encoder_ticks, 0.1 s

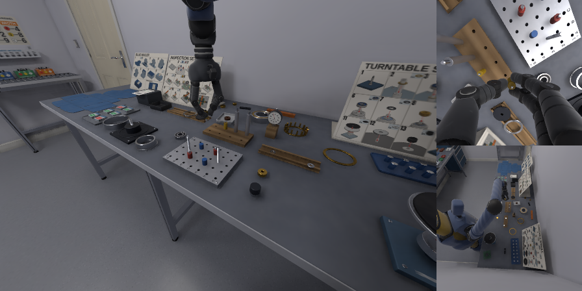R joints 146 13 -124 102 -62 49 67, 686 8 106, 0 0 -100, -29 96 -1, 2, tips 0 -13 176, 15 12 178, -15 10 177. Torso joints 279. Base. Head -3 34. Camera 143 -7 314, 83 -4 -56, -5 -100 0
3713,2201,642,3204,1339,2609,2810,2,0,-13,176,15,12,178,-15,10,177,279,0,0,2048,2014,2435

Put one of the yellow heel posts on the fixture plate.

3722,2196,663,3231,1356,2610,2802,0,0,-9,174,15,7,176,-15,8,177,279,0,0,2048,2013,2435
